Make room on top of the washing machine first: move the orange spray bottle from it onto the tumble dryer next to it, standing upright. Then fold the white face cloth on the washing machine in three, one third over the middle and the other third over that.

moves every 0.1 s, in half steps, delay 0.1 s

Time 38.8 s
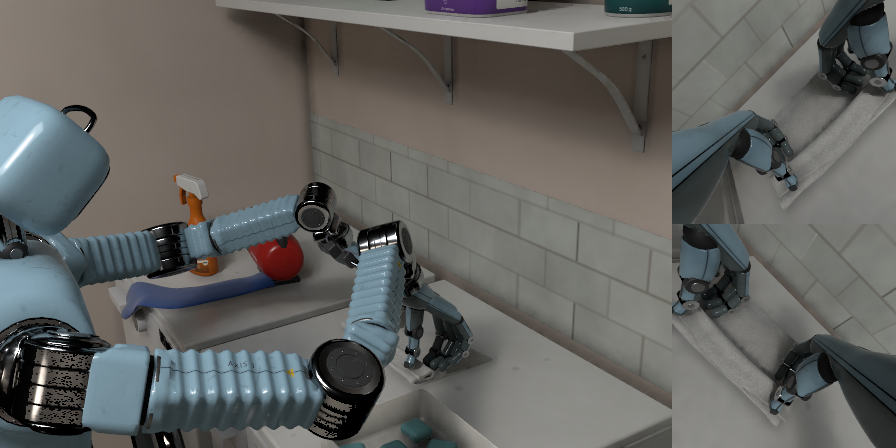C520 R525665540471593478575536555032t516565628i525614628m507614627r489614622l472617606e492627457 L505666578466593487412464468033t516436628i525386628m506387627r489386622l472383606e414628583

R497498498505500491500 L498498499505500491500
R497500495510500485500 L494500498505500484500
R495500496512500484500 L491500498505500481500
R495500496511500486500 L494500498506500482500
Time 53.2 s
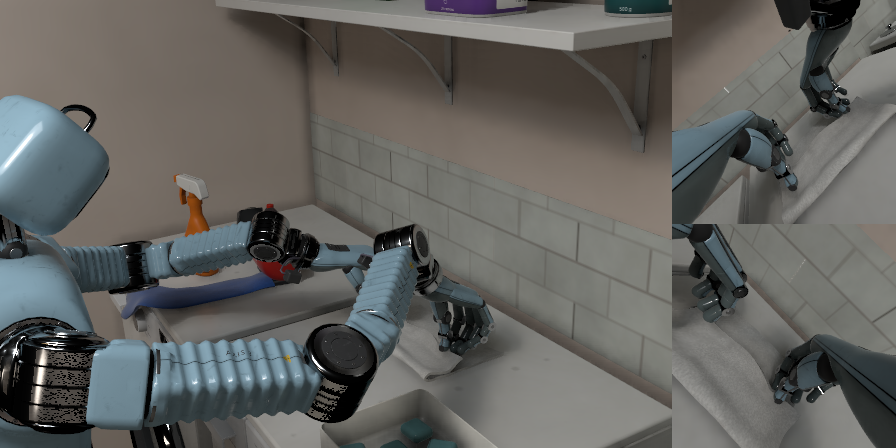C520 R538665551485598487576520562000t516577625i524592627m507594627r489591622l472593606e490625463 L510657578517598505405517476035t516436627i525386627m507385628r489385622l473382606e395638588

R508496503504500495500t500490501i501518501m500515500l500518501
R508496503502500497500t500491500i500514500m499513500r500516500l500513500
R506496502502500497500r500510499l502509499
Rm500503500l501505499
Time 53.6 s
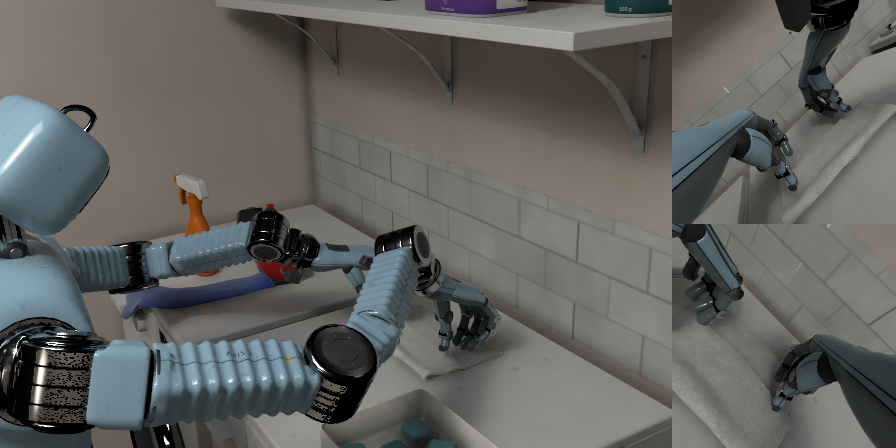C520 R540664552487599489577517562026t516567627i525610628m506610627r489609623l472611607e490625463 L510657578517598505405517476035t516436627i525386627m507385628r489385622l473382606e395638588

L498498499
Rt500495500
Rt500500499
R500498500t500504500i500496500m500496500r500496500l500496500 L500500500t500497501i500505500m500505500r500505500l500505500
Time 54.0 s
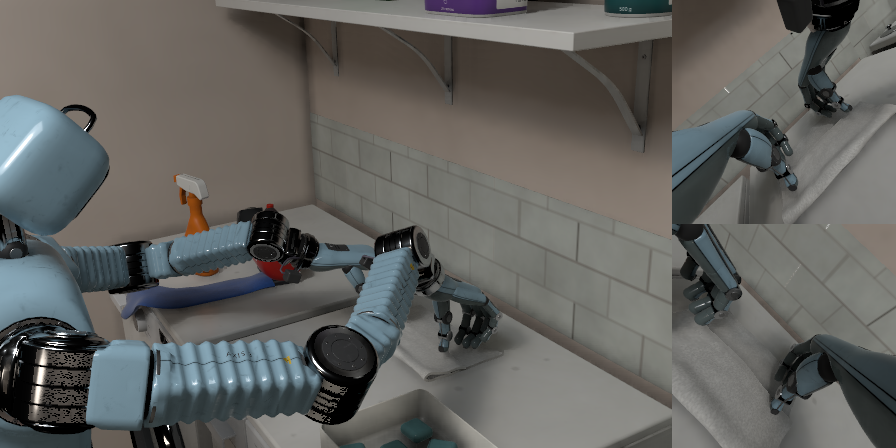C520 R540664552488599489577516562030t516564628i525611627m507611627r489613622l472615606e491625462 L509657578517598505405517476035t516436627i525386627m507385628r489385622l473382606e395638588

R503494500501502498500t500506500i500499500m500499500 L508500506499500502500t500493500
R506490502502502497500t500506500i500498500 L514500511498498503500t500494500i500505500m500505500r500505500l500505500
R509490502502502497500t500502500m500499500 L520498513499496504500t500495500i500501500m500500499r500503500l500503500
R509490502502502497500t500502500i500498500 L523498516499496504500t500495499i500501500m500500499
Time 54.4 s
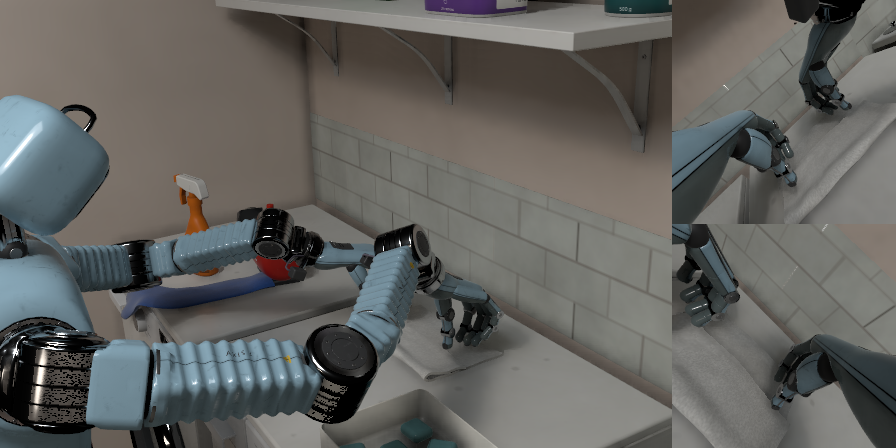C520 R541663552489599491578514561022t516571628i525609627m507610627r489609622l472611606e491625463 L512657579515599504404515475023t516430628i525391627m507391628r489390622l473388606e397637588

R512488501504504495500t500503499i499497499m500498499 L525500517498496506500t500499500m500501500
R513490503504504495500t500499500i500499500m500499500 L526500518498496506500t500499499i500502499m500502500
R512492504504502495500t500501499 L528500519501496506500t500498499i500503499m500503500
R512494507504502495500t500497501 L528502519501494506500t500502501i500501500m500501500
